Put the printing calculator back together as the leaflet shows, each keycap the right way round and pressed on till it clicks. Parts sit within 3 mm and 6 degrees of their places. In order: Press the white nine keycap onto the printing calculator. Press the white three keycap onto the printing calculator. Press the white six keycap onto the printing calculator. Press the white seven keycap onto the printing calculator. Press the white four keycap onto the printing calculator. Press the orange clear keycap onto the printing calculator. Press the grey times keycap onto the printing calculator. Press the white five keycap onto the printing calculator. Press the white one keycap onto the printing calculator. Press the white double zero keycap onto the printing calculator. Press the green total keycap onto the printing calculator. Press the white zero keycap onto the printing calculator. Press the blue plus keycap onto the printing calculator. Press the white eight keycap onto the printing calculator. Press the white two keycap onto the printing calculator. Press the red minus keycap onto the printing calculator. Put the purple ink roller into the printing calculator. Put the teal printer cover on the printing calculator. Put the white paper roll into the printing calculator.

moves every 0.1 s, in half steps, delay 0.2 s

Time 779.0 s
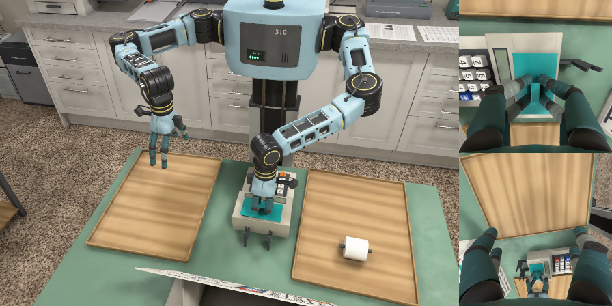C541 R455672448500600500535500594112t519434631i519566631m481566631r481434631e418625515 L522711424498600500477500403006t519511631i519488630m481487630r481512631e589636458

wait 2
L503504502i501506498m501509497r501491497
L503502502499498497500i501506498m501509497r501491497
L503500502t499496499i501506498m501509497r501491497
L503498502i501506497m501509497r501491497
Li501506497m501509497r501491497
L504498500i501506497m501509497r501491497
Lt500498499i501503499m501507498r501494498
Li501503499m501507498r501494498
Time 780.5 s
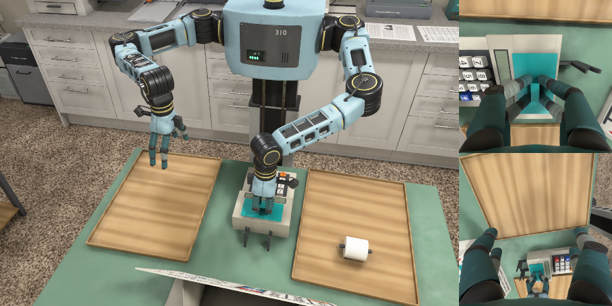C541 R455672447500600500535500594112t519434631i519566631m481566631r481434631e418625515 L522711424499600500478500402006t518510631i519488630m481486631r481513631e589636458

Li501504498m501507497r501493497
Li501503499m501507498r501493498
Li501503499m501507498r501493498
Li501503499m501507498r501493498
Li501504498m501507497r501493497
Li501504499m501507497r501493497
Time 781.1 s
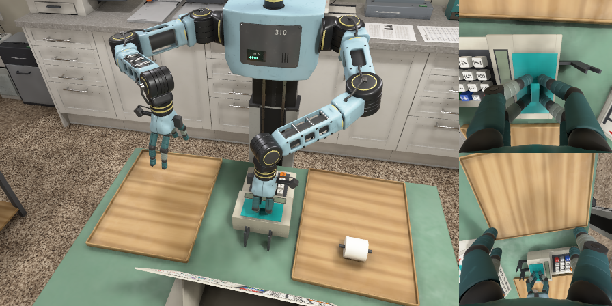C541 R455672448500600500535500594112t519434631i519566631m481566631r481434631e418625515 L522711424499600500478500402006t518510631i519488630m481486631r481513631e589636458

L502500504
L502502504i501503499m501507497r501493497
L502504504
L503504502
L503506502i501504499m501507498r501493498
L503506502i501503499m501507498r501493498
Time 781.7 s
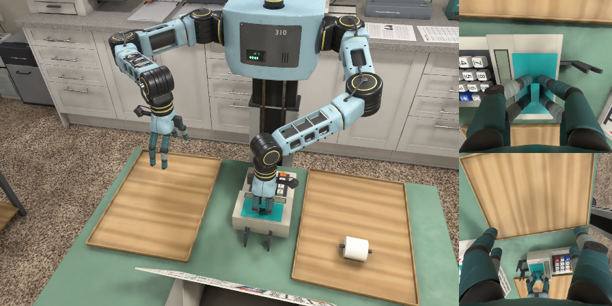C541 R455672448500600500535500594112t519434631i519566631m481566631r481434631e418625515 L522711424499600500478500402006t518510631i519488630m481486631r481513631e589636458

L503506502i501503499m501508498r501493498
L503508502i501504498m501508497r501493497
Lt500497499i501505498m501508497r501492497
L502508504i501505498m501509497r501491497
Li501505499m501509497r501491497
Li501505499m501509497r501491497
Li501505499m501509497r501491497
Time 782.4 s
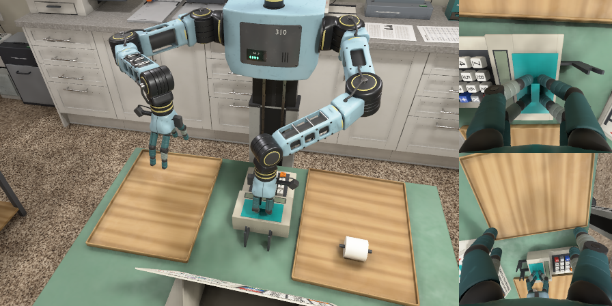C541 R455672448500600500535500594112t519434631i519566631m481566631r481434631e418625515 L522712424499600500478499402005t518510631i519489630m481487631r481513631e589637458

Li501505498m501509497r501491497
L503508502i501504498m501509497r501491497
Li501504498m501509497r501491497
Li501504498m501509497r501491497
Li501504499m501509497r501491497
Li501504499m501509497r501491497
Li501504499m501509497r501491497
L502510501i501505498m501509497r501491497
L502512501i501505498m501509497r501491497
Li501505498m501509497r501491497
L501514503i501504498m501509497r501491497
Li501504499m501509497r501491497
Li501504499m501509497r501491497
Li501504499m501509497r501491497
Li501505498m501509497r501491497
Li501505498m501509497r501491497
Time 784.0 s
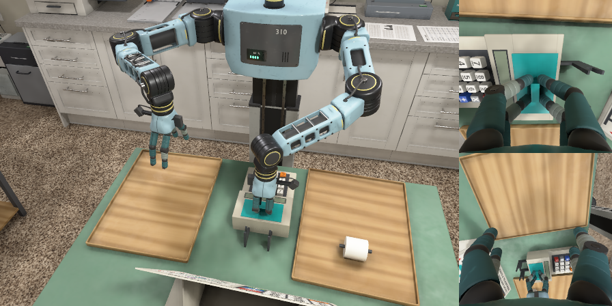C541 R455672448500600500535500594112t519434631i519566631m481566631r481434631e419625515 L522712424498600500478499402004t519510630i519489630m481487630r481512631e588637458

Lt500496498
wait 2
L501510503t500497499i500504498m500508497r500493497
L501506503t500498500i500503499m500507498r500493498
L502502504r500494498
L502498504m500506498
L503496502i500503499
L503492502
Lt500499499i500502499r500495498
Lm500505498
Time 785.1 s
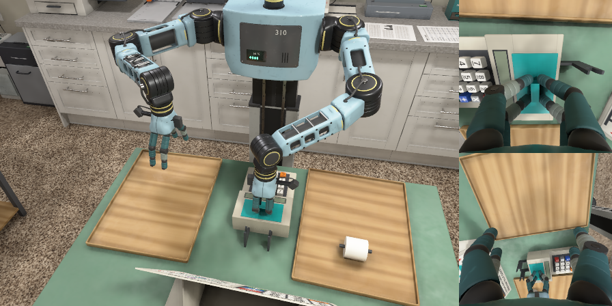C541 R454672447501600500535500594112t519434631i519566631m481566631r481434631e418625515 L522712424499600500478500402005t519510631i519489630m481486631r481513631e589636458

L501494503
hold
Lm500506498r500494498
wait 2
L501498503t500496498i500507497m500511496r500489496
L501500503t500495498i500508497
Lt500499500i500502499m500503499r500497499
Lt500502501i500498501m500498500r500502500
Lt500505501i500495501m500496500r500504500
L501500503t500507500i500494500m500494500r500505500
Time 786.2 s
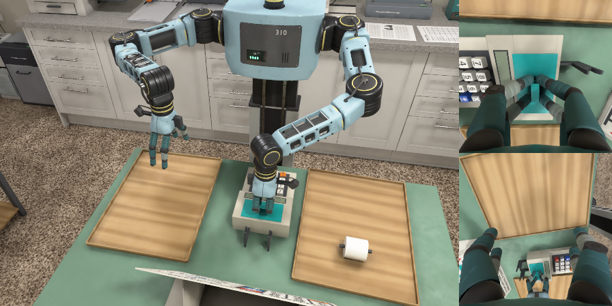C541 R455672448500600500535500594112t519434631i519566631m481566631r481434631e418625515 L522712424499600500478500402003t519509630i519489630m481486631r481514631e589636458

Lt500511500i500490500m500493500r500507500
Lm500496500r500505500
Lt500505501i500496501
L503498502
L503490502i500500501
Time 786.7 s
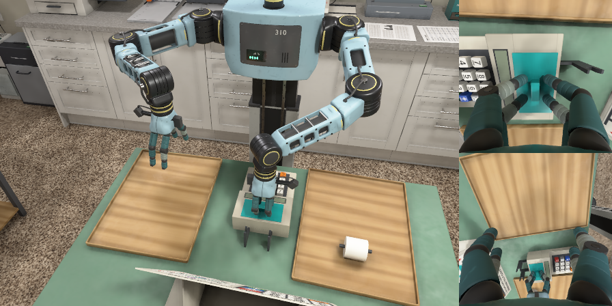C541 R455672448501600500535500594112t519434631i519566631m481566631r481434631e418625515 L522712424499600500478500402025t519521630i519479630m481479631r481520631e589636458

L505478503
L505462503
L509450501t499503500i500497500m500497500r500503500
L525440494502500501500
L545436483502500504500t500505500i500494500m500494500r500506500
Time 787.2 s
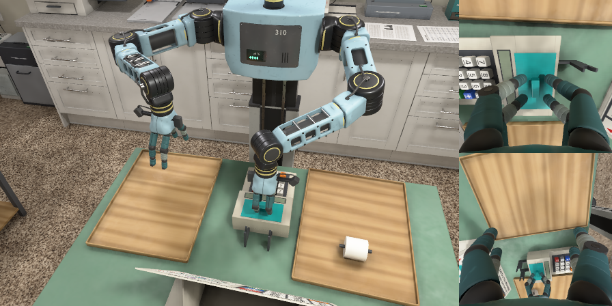C541 R455672448501600500535500594112t519434631i519566631m481566631r481434631e418625515 L522707424499600500478499402026t519522631i519479631m481479631r481521631e590634458

L570446469t500504500i500495500m500495500
L588460462501502505500t500505500i500495500m500495500r500505500
L601474456501500505500t500505500i500494500m500494500r500505500
L607482454501500505500t500505500i500495500m500495500r500505500
L607486454501500505500t500506500i500494500m500494500r500507500
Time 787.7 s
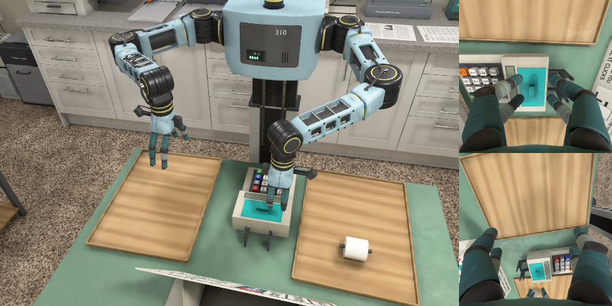C541 R455672448501600500535500594112t519434631i519566631m481566631r481434631e418625515 L536697418496600500478500402041t518529631i519472631m481472631r481528631e602630458

L606488456501500505500t500505500i500495500m500495500
L607490454501500505500t500506500i500493500m500493500r500507500
L607490454501500505500t500505500
L607488454t500507500i500493500m500493500r500507500
L607486454500500504500
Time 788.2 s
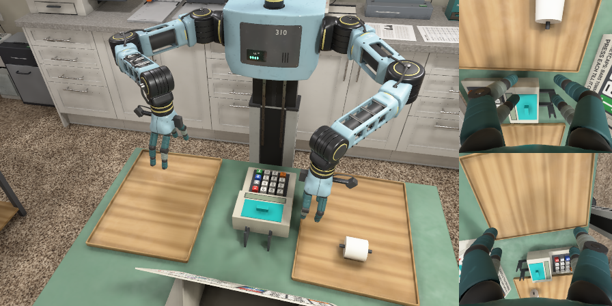C541 R455672448501600500535500594112t519434631i519566631m481566631r481434631e418625515 L557694408491600502478500402057t518537631i519463631m481463631r481537631e615629461

L604486455501500505500t500506500i500493500m500493500r500507500
L597486458
L585488463500502504500
L571490470500502504500
L553494481500500504500
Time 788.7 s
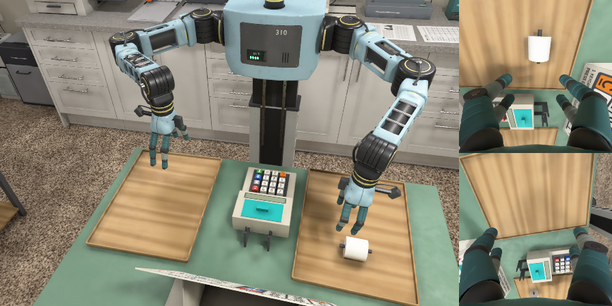C541 R455672447500600500535500594112t519434631i519566631m481566631r481434631e418625515 L577692398488599503477500403072t518545631i519456631m481456631r481544631e621629464

L537496489501500503500
hold
hold
L502498501
hold
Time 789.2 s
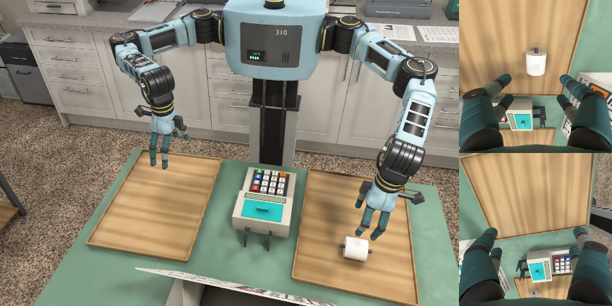C541 R455672447500600500535500594112t519434631i519566631m481566631r481434631e418625515 L585691395486599504477500403073t518545631i519455631m481455631r481545631e622629464

hold
hold
hold
hold
L498498503
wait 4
R501508503e501510498 L500508504e495504497
R501522503e501524498 L501522503e495518497
R501542503e501544498 L501540503e495540497
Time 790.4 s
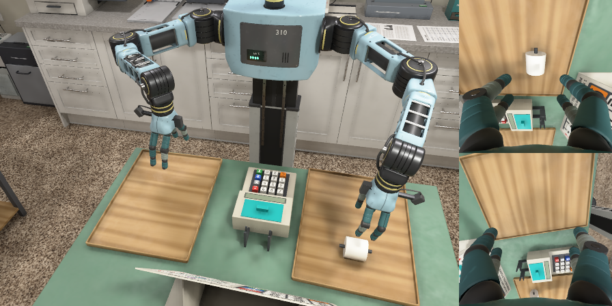C541 R455672447500600500535500594112t519434631i519566631m481566631r481434631e418626515 L585692395486599503477500403073t518545631i519455631m481455631r481545631e622629464

R499558502e501558498 L501558503e495556497
R499568502e501566498 L499568502e495564497
R499570502e501566498 L501570503e495566497
R501566503e501564498 L501564503e495564497
R501562503e501562498 L500560504e495564497
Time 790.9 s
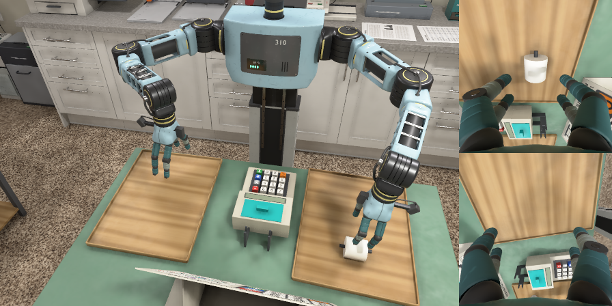C541 R455684447500600500535500594112t519434631i519566631m481566631r481434631e418636515 L585703395486599503477500403073t518545631i519455631m481455631r481545631e622639464

R501554503e501560498 L500554504e497560498
R501540503e502550497 L500542504e497552498
R501522503
hold
hold
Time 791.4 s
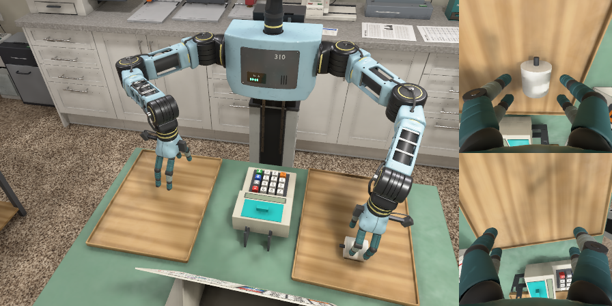C541 R455694447500600500535500594112t519434631i519566631m481566631r481434631e418647515 L585713395486599503477500403073t518545631i519455631m481455631r481545631e622650464

hold
L499506502500502500500
L500514500500504500500
L502522501
L502526504
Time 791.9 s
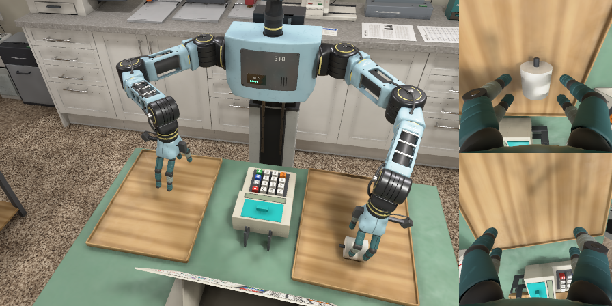C541 R455694448500600500535500594112t519434631i519566631m481566631r481434631e418648515 L585714395486599504476500403073t518545631i519455631m481455631r481545631e622651464

L501530503
L501530503
L499528502
L501522503
L501514503
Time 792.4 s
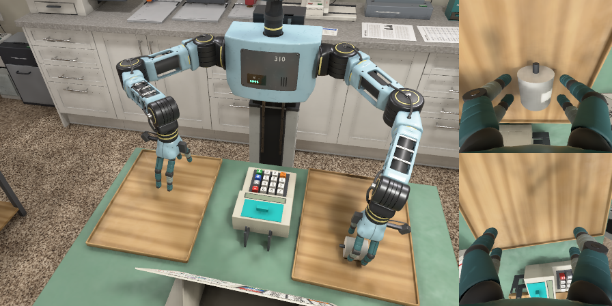C541 R455694448500600500535500594112t519434631i519566631m481566631r481434631e418648515 L585720395486599504475500403073t518545631i519455631m481455631r481545631e621653464

L501506503
hold
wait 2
Lt500495500i500504500m500505500r500495500
hold
Li500504500m500505500
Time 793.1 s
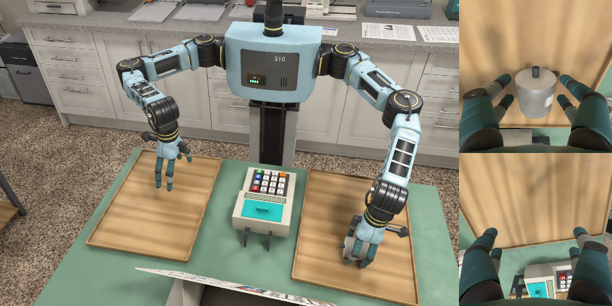C541 R455694448500600500535500594112t519434631i519566631m481566631r481434631e418648515 L585722395486599504475500403073t518545631i519455631m481455631r481545631e620654464

Lt500495500i500504500m500505500r500495500
Lt500495500i500504500m500505500r500495500
Lt500495500i500504500m500505500r500495500
Lt500495500i500505500m500505500r500495500
Lt500495500i500505500m500505500r500495500
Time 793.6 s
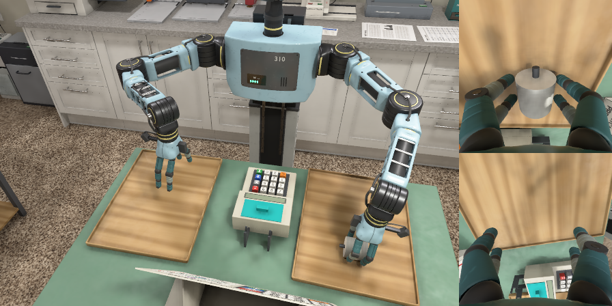C541 R455694448500600500535500594112t519434631i519566631m481566631r481434631e418648515 L585722395486599504475500403059t518537631i519461631m481463631r481537631e620654464

Lt500501500i500505500m500501500r500499500
Lt500497499i500504499m500504499r500496499
Lt500491498i500513498m500514498r500486498
Lt500484497i500521496m500523496r500477495
Lt500484496i500524494m500525494r500475494
Lt500484497
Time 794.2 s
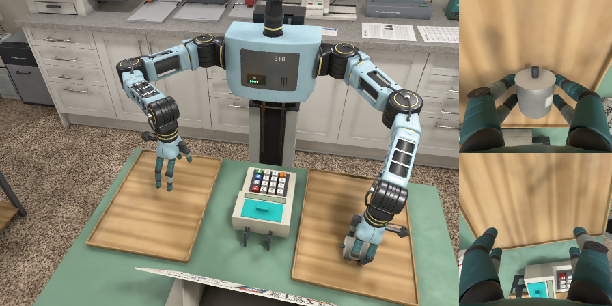C541 R455694448500600500535500594112t519434631i519566631m481566631r481434631e418648515 L585722395486599504475500403052t518533631i519465631m481465631r481534631e620654464

Lt500485497
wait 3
L501494503
L501488503
L498476503
L496464502
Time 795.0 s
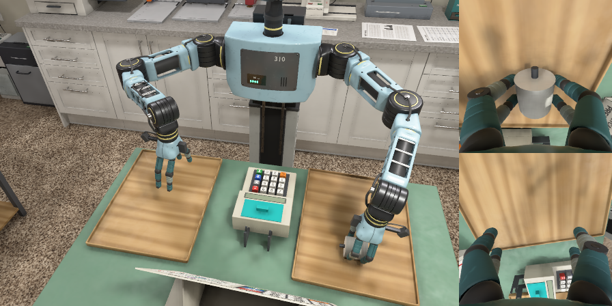C541 R455694447500600500535500594112t519434631i519566631m481566631r481434631e418648515 L585722395486599504475500403051t519532630i519465631m481465631r481533631e621654464

L496450502
L493438503500498500500
L483428506
L469422509
L450430510
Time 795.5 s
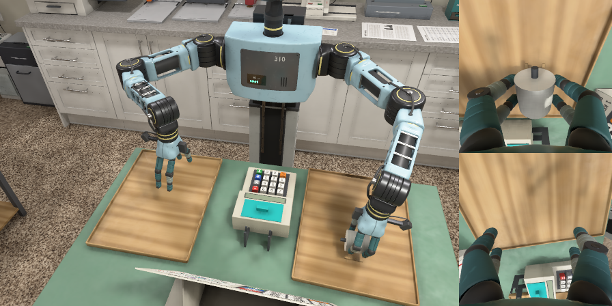C541 R455694448500600500535500594112t519434631i519566631m481566631r481434631e418648515 L584712395486599503476500403051t519532630i519465631m481465631r481533631e622650464

L431444510
L415464510
L408478510500498500500
L406488509
L407490507
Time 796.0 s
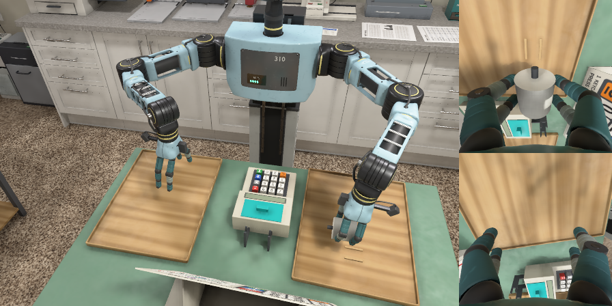C541 R455694448500600500535500594112t519434631i519566631m481566631r481434631e418648515 L570702397486599504476500403051t519532630i519465631m481465631r481533631e616646462

L406490509
L406490509
L404490512
L403490514
L400488515499498502500
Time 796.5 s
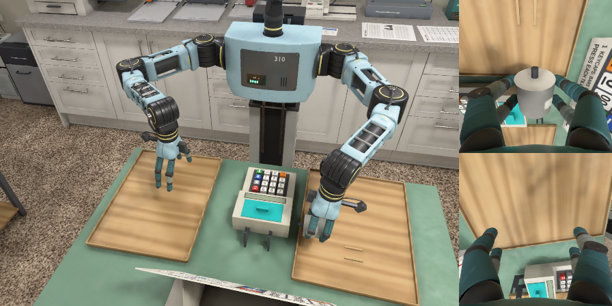C541 R455694448500600500535500594112t519434631i519566631m481566631r481434631e418648515 L551700398486599504477500403051t519532630i519465631m481465631r481533631e604646458

L400488515
L401492513
L407496512
L416500512
L426502514
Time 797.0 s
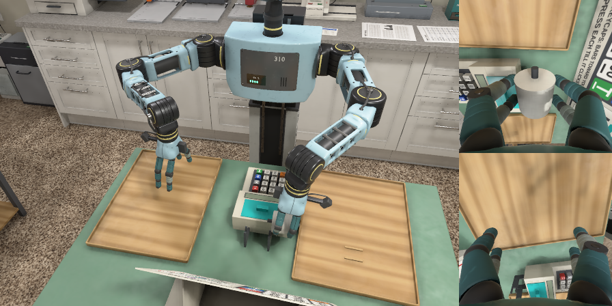C541 R455694448500600500535500594112t519434631i519566631m481566631r481434631e418648515 L530699400486599504478500402051t519532630i519465631m481465631r481533631e588645457

L441504513500498500500
L455504513
L469504509
L481502508
L490502505
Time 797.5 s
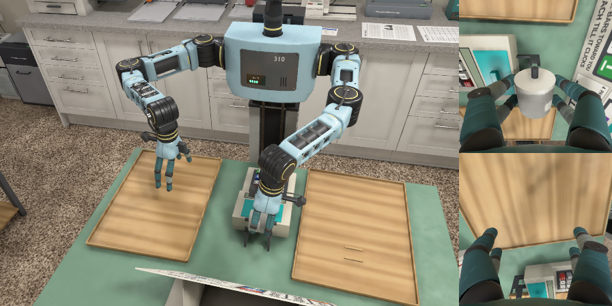C541 R455694448500600500535500594112t519434631i519566631m481566631r481434631e418648515 L518700402486599504479501402051t519532630i519465631m481465631r481533631e575645459

L497500505
hold
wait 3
L505498503
L507498504
hold
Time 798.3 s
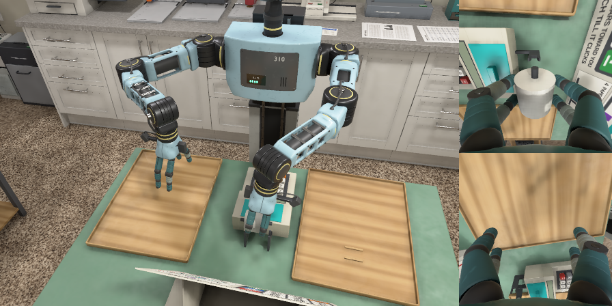C541 R455694448501600500535500594112t519434631i519566631m481566631r481434631e418648515 L516700402486599504479500402051t519532630i519465631m481465631r481533631e574646459

hold
hold
hold
L504502505
L504506505
L504510505
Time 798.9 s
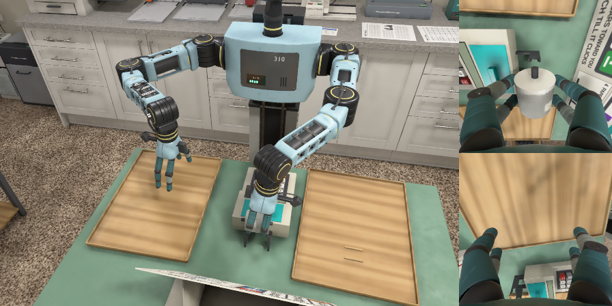C541 R455694448501600500535500594112t519434631i519566631m481566631r481434631e418648515 L516701402486599503479500402051t519532630i519465631m481465631r481533631e575646459

L502508504
L502506504
hold
hold
hold
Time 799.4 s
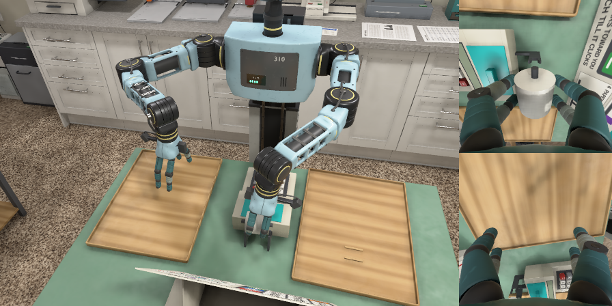C541 R455694448501600500535500594112t519434631i519566631m481566631r481434631e418648515 L516702402486599504479500402051t519532630i519465631m481465631r481533631e575647459

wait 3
L504502505
L506504506
L506506506
L504508505
L504508505
L502510504
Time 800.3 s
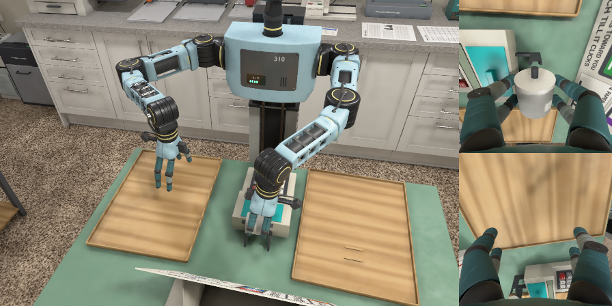C541 R455694448501600500535500594112t519434631i519566631m481566631r481434631e418648515 L517704403486599504479500402051t519532630i519465631m481465631r481533631e576647459

L502512504
L502514504
L502516504
L504518505
L504518505
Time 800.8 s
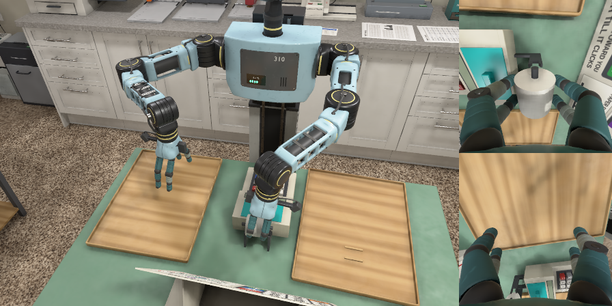C541 R455694448501600500535500594112t519434631i519566631m481566631r481434631e418648515 L517707403486599504479500402051t519532630i519465631m481465631r481533631e576649459

L503516502
L503510502
hold
hold
hold
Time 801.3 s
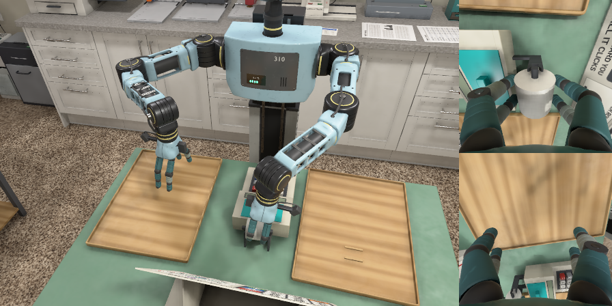C541 R455694448500600500535500594112t519434631i519566631m481566631r481434631e418648515 L517710402486599504479500402051t519532630i519465631m481465631r481533631e575650459

hold
L502500504
L503504502
L503508502
L503510502
L502512504
L502514504
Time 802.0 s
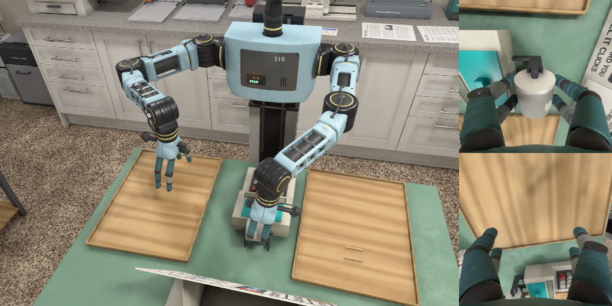C541 R455694448500600500535500594112t519434631i519566631m481566631r481434631e418648515 L517711402486599504479500402051t519532630i519465631m481465631r481533631e575651459

L503514502
L503514502
L503512502
L505510503
L505506503
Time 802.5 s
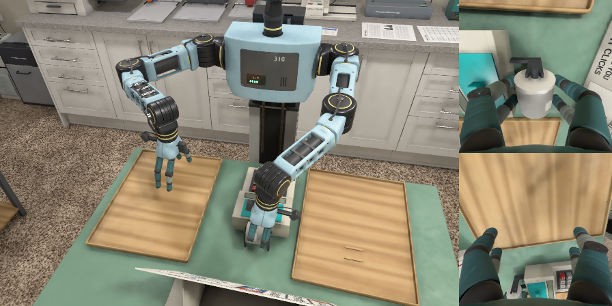C541 R455694448500600500535500594112t519434631i519566631m481566631r481434631e418648515 L517714402486599504479500402051t518532630i519465631m481465631r481533631e574652459

L502504504
L502504504
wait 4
L502500504
L502498504t500489498i500518496m500519496r500482496
Lt500496499i500506499m500506499r500494499
Lt500501500i500499500m500499500r500501500
Lt500503500i500497500m500497500r500503500
